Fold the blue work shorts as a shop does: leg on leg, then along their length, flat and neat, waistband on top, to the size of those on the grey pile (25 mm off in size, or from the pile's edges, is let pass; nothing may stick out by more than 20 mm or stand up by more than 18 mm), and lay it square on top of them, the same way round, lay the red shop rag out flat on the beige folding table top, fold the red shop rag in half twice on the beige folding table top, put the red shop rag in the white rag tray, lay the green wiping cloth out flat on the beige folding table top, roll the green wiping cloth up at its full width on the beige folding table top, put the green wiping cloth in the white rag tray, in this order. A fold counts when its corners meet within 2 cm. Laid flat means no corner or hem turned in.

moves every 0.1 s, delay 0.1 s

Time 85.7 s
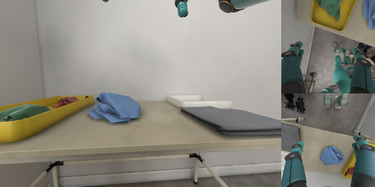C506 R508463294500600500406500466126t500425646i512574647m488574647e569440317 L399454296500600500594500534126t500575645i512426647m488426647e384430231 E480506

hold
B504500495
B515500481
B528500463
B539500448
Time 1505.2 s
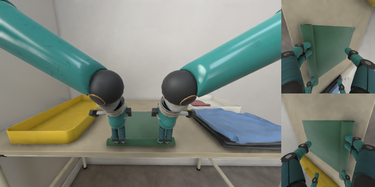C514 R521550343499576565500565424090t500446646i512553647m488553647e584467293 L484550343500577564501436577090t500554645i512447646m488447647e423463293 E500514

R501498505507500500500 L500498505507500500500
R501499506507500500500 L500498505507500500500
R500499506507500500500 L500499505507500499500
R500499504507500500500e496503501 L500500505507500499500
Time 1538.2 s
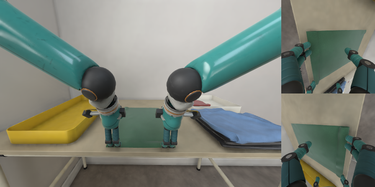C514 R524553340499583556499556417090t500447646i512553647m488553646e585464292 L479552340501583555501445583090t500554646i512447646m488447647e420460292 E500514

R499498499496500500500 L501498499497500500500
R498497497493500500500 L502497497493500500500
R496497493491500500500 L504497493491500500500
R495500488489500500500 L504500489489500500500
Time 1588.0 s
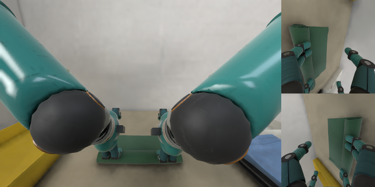C514 R518553320499563578499578437090t500446645i512553647m488553646e577473289 L481554323501564577501423564090t500554646i512447646m488447647e425468290 E500514

hold
hold
L500498500
L500496501
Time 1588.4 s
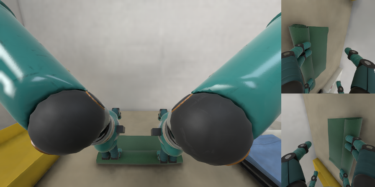C514 R518553320499563578499578437090t500446645i512553647m488553646e577473289 L481553322501563577501423563090t500554646i512447646m488447647e425468290 E500514

L500492501498500500500
L500490499495500500500
L500492493492500500500
L500498487488500500500
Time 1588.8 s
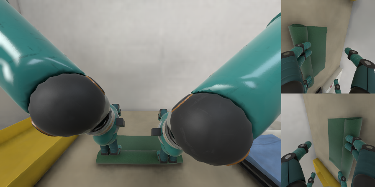C514 R518553320499563578499578437090t500446645i512553647m488553646e577473289 L481550322501567574501426567090t500554646i512447646m488447647e424464289 E500514

L500505485488500500500
L500508487490500500500
R500500500 L500511491492500500500
R500499500 L500513496495500500500
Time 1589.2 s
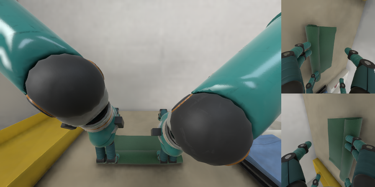C514 R518553320499563578499578437090t500446645i512553647m488553646e577473289 L481552316501578562501438578090t500554646i512447646m488447647e422461289 E500514

R500498501 L500514498497500500500
R500498501 L500514499498500500500
R500496500499500500500 L500512501
R500494500 L500509503
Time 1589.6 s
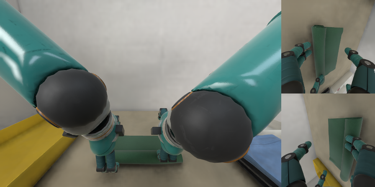C514 R518553320499563577499577437090t500446645i512553647m488553646e577473289 L481558315501581558501442581090t500554646i512447646m488447647e422464289 E500514

R500493500497500500500 L500506503
R500493499495500500500 L500504503
R501495494492500500500
R501500489488500500500
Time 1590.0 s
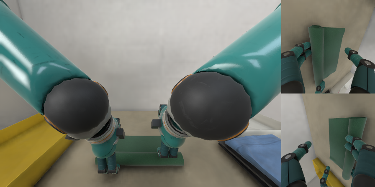C514 R518550320499568573499573432090t500446645i512553647m488553646e578469289 L481561316501581558501442581090t500554646i512447646m488447647e423466289 E500514

R500506489487500500500 L500500500
R500512490489500500500
R500514494493500500500
R501514498496500500500
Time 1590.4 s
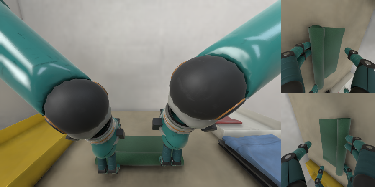C514 R518553315499579561499561421090t500446645i512553647m488553646e581467288 L481561316501581558501442581090t500554646i512447646m488447647e423466289 E500514

R500513501
R499512502499500500500
R499510503
R500507505
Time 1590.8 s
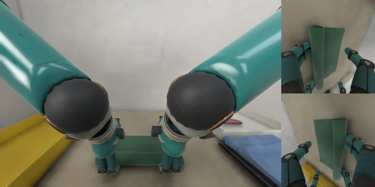C514 R518559315499581559499559419090t500446645i512553647m488553646e580470289 L481561316501581559501441581090t500554646i512447646m488447647e422466289 E500514

R500502506 L500498502
R500497505 L500496505
R500494505 L500494506
R500494506 L500494507
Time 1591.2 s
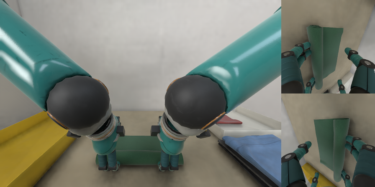C514 R518559317499581559499559419090t500446645i512553647m488553646e580471289 L481560318501581559501441581090t500554646i512447646m488447647e422466289 E500514

R500495506 L500495507
R500496506 L500496508
R500497507 L500496508
R499497507501500500500 L500496507
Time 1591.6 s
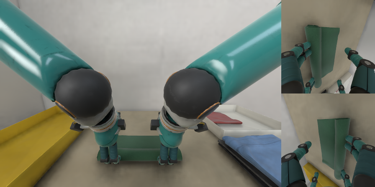C514 R518557320499581559499559419090t500446645i512553647m488553646e580469288 L481557321501581559501441581090t500554646i512447646m488447647e422464289 E500514

R499496506502500500500 L500497507502500500500
R500496506503500500500 L500497507503500500500
R501496506504500500500 L500497507504500500500
R501497506505500500500 L500496508505500500500
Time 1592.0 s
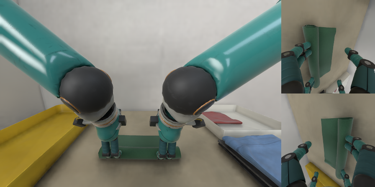C514 R518556323499579561499561421090t500446645i512553647m488553646e580469288 L481556324501579561501439579090t500554646i512447646m488447647e422463289 E500514

R500498506506500500500 L500497507505500500500
R500498506506500500500 L500498507506500500500
R500497506506500500500 L500498507507500500500
R500498506507500500500 L500497506507500500500
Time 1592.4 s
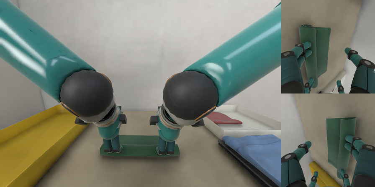C514 R518554326499573568499568427090t500446645i512553647m488553646e580470289 L481554327501574568501432574090t500554646i512447646m488447647e422464289 E500514

R500499505507500500500 L500497506507500500500
R500499505507500500500 L500498506507500500500e505504501
R500498505507500500500 L500499506507500500500
R500499504505500500500 L500499505505500500500
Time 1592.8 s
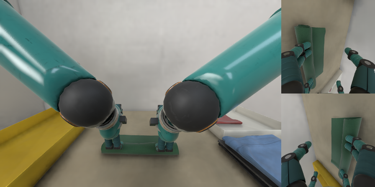C514 R518553328499566575499575434090t500446645i512553647m488553646e579472289 L481553330501566575501425566090t500554646i512447646m488447647e423466289 E500514

hold
R500500501501500500500 L500500501501500500500
hold
hold
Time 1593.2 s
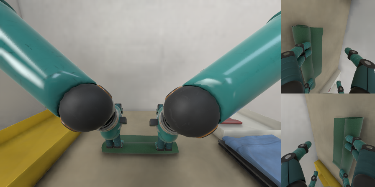C514 R518553329499563578499578437090t500446645i512553647m488553646e579473289 L481553331501564577501423564090t500554646i512447646m488447647e424467290 E500514

L500498500
L501496501
L501492501498500500500
L500489499495500500500
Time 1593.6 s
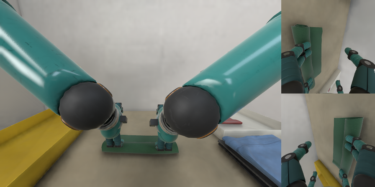C514 R518553329499563578499578437090t500446645i512553647m488553646e578473289 L481552332501564577501423564090t500554646i512447646m488447647e424466290 E500514

L500492494491500500500
L501498489488500500500
L501504486488500500500
L500509486490500500500
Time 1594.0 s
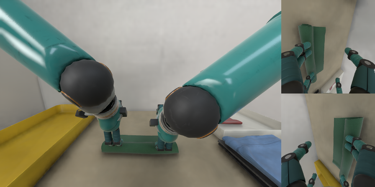C514 R518553329499563578499578437090t500446645i512553647m488553646e578473289 L481550328501574567501433574090t500554646i512447646m488447647e422461289 E500514

L500513491492500500500
R500499500 L499515496495500500500
R500499501 L499515500497500500500
R500498501 L500514502
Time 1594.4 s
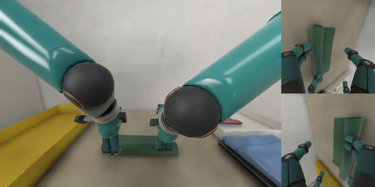C514 R518553329499563578499578437090t500446645i512553647m488553646e579473289 L481556324501581559501441581090t500554646i512447646m488447647e422462289 E500514

R500496501499500500500 L500512502
R500494500498500500500 L500508503
R500492500497500500500 L500505503
R499493498495500500500 L500504503
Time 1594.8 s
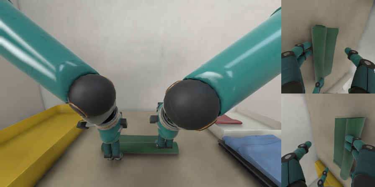C514 R518551329499565576499576435090t500446645i512553647m488553646e579471289 L481560326501581559501441581090t500554646i512447646m488447647e423465289 E500514

R500496494491500500500e502485499
R501500489488500500500
R500506488488500500500 L500500500
R499512490489500500500
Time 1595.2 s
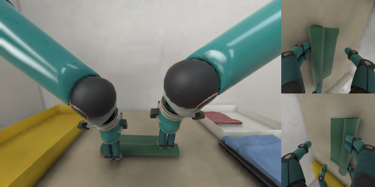C514 R518550326499575566499566425090t500446645i512553647m488553646e580466288 L481561326501581559501441581090t500554646i512447646m488447647e423466289 E500514

R500515495493500500500
R500514500497500500500
R500513501498500500500
R500511501
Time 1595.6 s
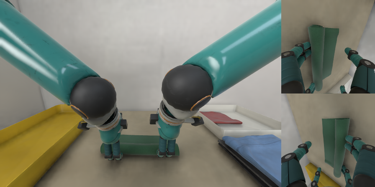C514 R518556324499581559499559419090t500446645i512553647m488553646e580467288 L481561326501581559501441581090t500554646i512447646m488447647e423466289 E500514

R500509503
R500507504
R500503505 L500498502
R500498505 L500495504
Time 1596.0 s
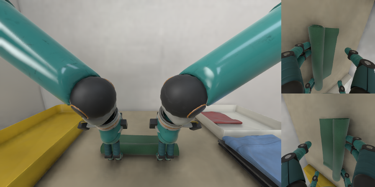C514 R518560325499581559499559419090t500446645i512553647m488553646e579470289 L481561326501581559501441581090t500554646i512447646m488447647e423466289 E500514

R500494505 L500494505
R500494506 L499494506
R500495507 L499495507
R500496507 L500496508
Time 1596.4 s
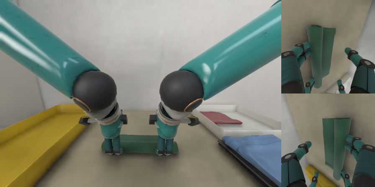C514 R518558328499581559499559419090t500446645i512553647m488553646e579469289 L481558329501581559501441581090t500554646i512447646m488447647e422464289 E500514

R501496507 L500496507
R501496507501500500500 L501495506
R500496507502500500500 L500496507502500500500e503495500
R500497506503500500500 L500497508503500500500
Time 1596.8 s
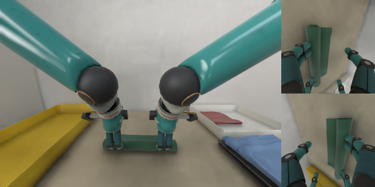C514 R518556331499580559499559420090t500446645i512553647m488553646e580468288 L481556332501581559501441581090t500554646i512447646m488447647e422463289 E500514

R500497506504500500500 L500497507504500500500
R500497506504500500500 L500497507504500500500
R500497507505500500500 L500497507505500500500
R500497507506500500500 L500497507507500500500
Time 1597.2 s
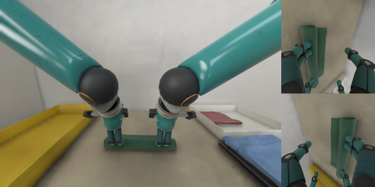C514 R518555334499577564499564423090t500446645i512553647m488553646e580468289 L481555335501577564501436577090t500554646i512447646m488447647e423462289 E500514

R500498507507500500500 L500498507507500500500
R500498507507500500500 L500498507507500500500
R500499506508500500500 L500498508507500500500
R499499506508500500500 L500498507507500500500
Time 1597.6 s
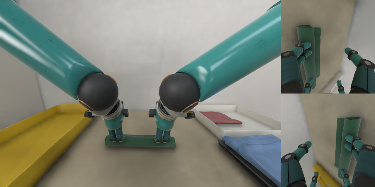C514 R518553337499570572499572430090t500446645i512553647m488553646e579470289 L481554339501570572501428570090t500554646i512447646m488447647e424464289 E500514

R499499505506500500500 L500499506506500500500
R500499504505500500500 L500499504505500500500
hold
L500500500501500500500
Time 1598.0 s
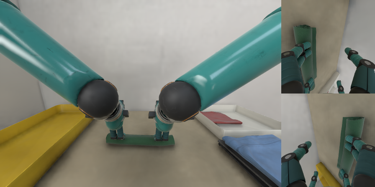C514 R518553339499563578499578437090t500446645i512553647m488553646e578472289 L481553341501564577501423564090t500554646i512447646m488447647e424467290 E500514

hold
hold
L500499501
L500497501
L500492501498500500500
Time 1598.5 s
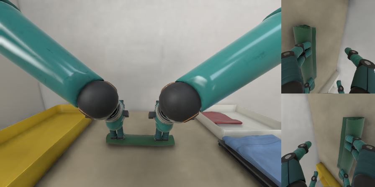C514 R518553339499563578499578437090t500446645i512553647m488553646e578473289 L481553341501564577501423564090t500554646i512447646m488447647e424467290 E500514

L500489499495500500500
L500492492491500500500
L500498486487500500500
L500505485487500500500
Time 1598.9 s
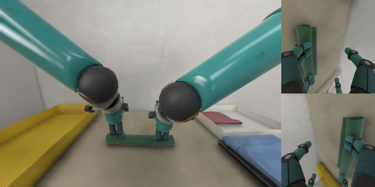C514 R518553339499563578499578437090t500446645i512553647m488553646e578473289 L481549339501571570501430571090t500554646i512447646m488447647e423462289 E500514

L500510487489500500500
L500513492493500500500
R500499500 L500514498496500500500
L499515501
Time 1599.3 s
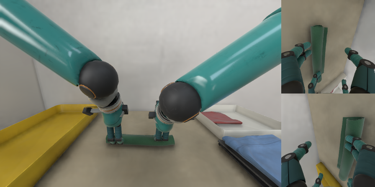C514 R518553339499563578499578437090t500446645i512553647m488553646e578473289 L481554334501580560501440580090t500554646i512447646m488447647e423460289 E500514

R500497501 L499514501499500500500
R499495501499500500500 L499511502499500500500
R499493500498500500500 L500508503
R500493499496500500500 L501506504
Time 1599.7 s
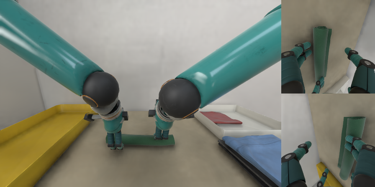C514 R518551339499564577499577436090t500446645i512553647m488553646e578471289 L481560335501581558501442581090t500554646i512447646m488447647e423464289 E500514

R501494497493500500500 L501504503
R501498491490500500500
R500502486488500500500
R499508487488500500500
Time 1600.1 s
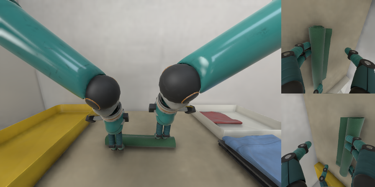C514 R518550336499573569499569427090t500446645i512553647m488553646e580467288 L481561336501581558501442581090t500554646i512447646m488447647e424466290 E500514

R499513492490500500500
R500515497494500500500e496503501
R500515500
R500513501499499500500
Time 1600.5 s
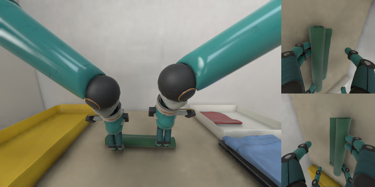C514 R518556333499580559499559420090t500446645i512553647m488553646e579467288 L481561336501581558501442581090t500554646i512447646m488447647e424466290 E500514

R501512502
R500508504
R500506505 L500499501
R500501505 L500497503
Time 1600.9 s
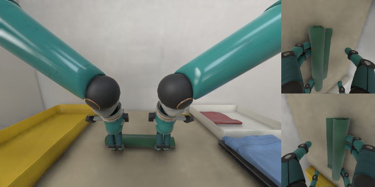C514 R518560335499581559500559419090t500446645i512553647m488553646e578470289 L481561336501581558501442581090t500554646i512447646m488447647e424466290 E500514

R500496505 L500495506
R500494506 L500494507
R500495506 L501494507
R500495507 L501495508
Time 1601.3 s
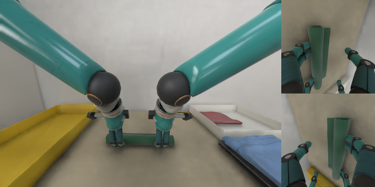C514 R518559337499581559500559419090t500446645i512553647m488553646e578470289 L481559338501581558501442581090t500554646i512447646m488447647e424465290 E500514

R500494508 L500496508
R500495508 L500496507
R500496507501500500500 L500496507501500500500
R500497507502500500500 L500496507503500500500
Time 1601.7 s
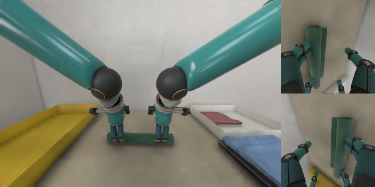C514 R518557340499581559500559419090t500446645i512553647m488553646e578468289 L481557341501581558501442581090t500554646i512447646m488447647e425464289 E500514

R500496507503500500500 L500497507503500500500
R500496507504500500500 L499497507503500500500
R500496507505501500500 L499497507505500500500
R500498507506500500500 L499497507506500500500
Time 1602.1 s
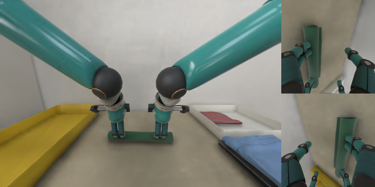C514 R518555343499578563499563422090t500446645i512553647m488553646e578468289 L481555345501578563501437578090t500554646i512447646m488447647e425464290 E500514

R500498507506500500500 L500497507506500500500
R500498507506500500500 L501497508507500500500
R500498507507500500500 L501497508507500500500
R501499506507500500500 L500498507507500500500e503503501
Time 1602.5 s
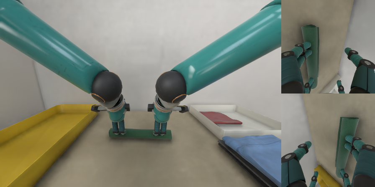C514 R518554347499572570499570428090t500446645i512553647m488553646e577470289 L481554348501572570501430572090t500554646i512447646m488447647e425465290 E500514

R500499506507500500500 L500499507507500500500
R499499505506500500500 L501500506506500500500
R500499504505500500500 L501500504505500500500
R500500503503500500500
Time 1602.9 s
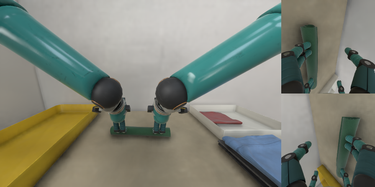C514 R518553349499564577499577436090t500446645i512553647m488553646e577472289 L481553351501565576501424565090t500554646i512447646m488447647e426467290 E500514

hold
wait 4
R500501499
hold
hold
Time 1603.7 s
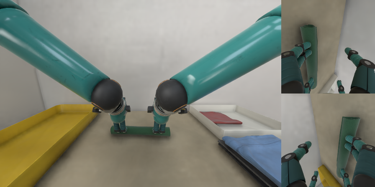C514 R518553350499563578499578437090t500446645i512553647m488553646e577473289 L481553351501563577501423563090t500554646i512447646m488447647e426468290 E500514

hold
R500499501 L500499501
R500497501501500500500 L500497501501500500500
R500495502502500500500 L500496502
R500496502 L500497503502500500500
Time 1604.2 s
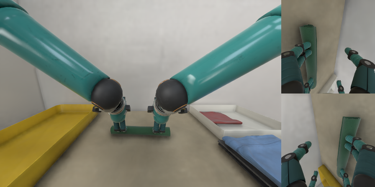C514 R518552350499562578499578438090t500446645i512553647m488553646e577473289 L481552352501563578501422563090t500554646i512447646m488447647e426468290 E500514

R501497503502500500500 L500498504
R501499504 L500500505501500500500
R501500504501500500500 L500501506502500500500
R500501504501500500500 L500502505
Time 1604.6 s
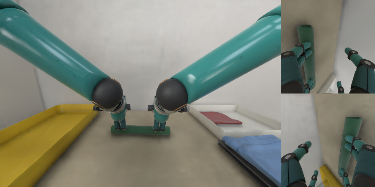C514 R518551351499561580499580439090t500446645i512553647m488553646e577473289 L481552354501561579501421561090t500554646i512447646m488447647e426468290 E500514

R499503504501500500500 L500503505501500500500
R499504505502500500500 L500504506501500500500
R500503506 L500504505501500500500
R500502505501500500500 L500502505501500500500
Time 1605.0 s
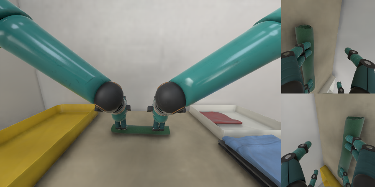C514 R518553354499559581500581441090t500446645i512553647m488553646e576474289 L481553356501560580501420560090t500554646i512447646m488447647e427470290 E500514

R500501505501500500500 L500501506502500500500
R500501506501500500500 L500501506
R500500506 L500500506
R500500506 L500499506
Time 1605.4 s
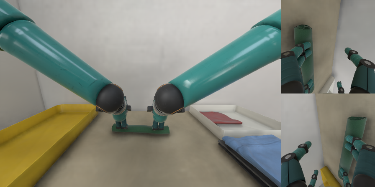C514 R518553356499558582500582442090t500446645i512553647m488553646e576476289 L481553359501558581501419558090t500554646i512447646m488447647e427471291 E500514

R500500506 L500499506
R500501506 L499500506
R500501505 L499500506
R500500504 L500500504
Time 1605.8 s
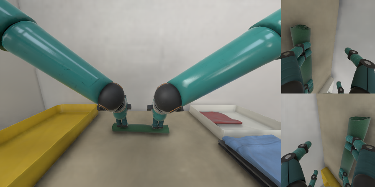C514 R518553359499558582500582442090t500446645i512553647m488553646e575476290 L481553361501558581501419558090t500554646i512447646m488447647e428472291 E500514

hold
Ri500499500
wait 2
R500500502 L500500502
R500500503 L500500503
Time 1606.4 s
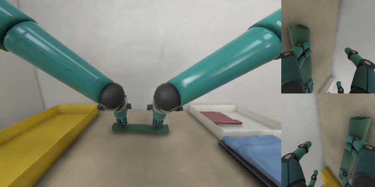C514 R518553359499558582500582442089t500446645i512553646m488553646e575476290 L481553362501558581501419558090t500554646i512447646m488447647e428472291 E500514

R499499504i500501500 L500499504
R500499505 L500498504
R500498504 L500497503
R500498502 L500498502
